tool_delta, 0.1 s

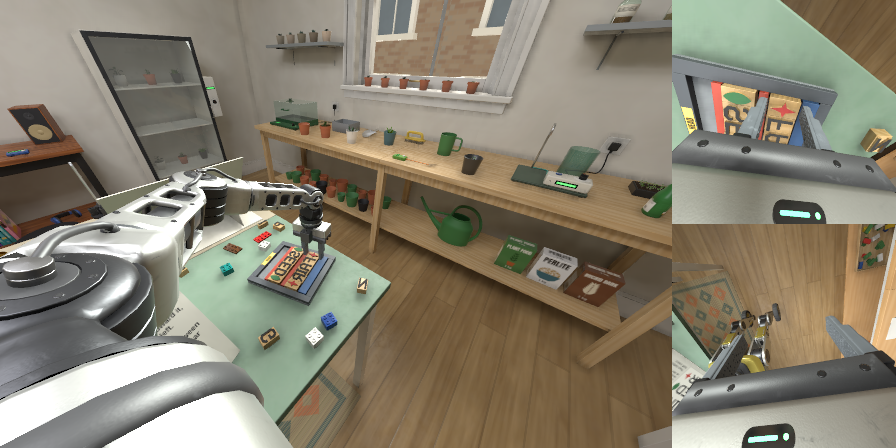R 439 136 -101, 0 100 0, 77 0 -64, 110. L -75 516 545, -1 100 -3, 92 0 -39, 46. Base. Head 40 36. Camera 1376, 0 59 81, 100 0 0

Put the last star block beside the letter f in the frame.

L500500494500500500510
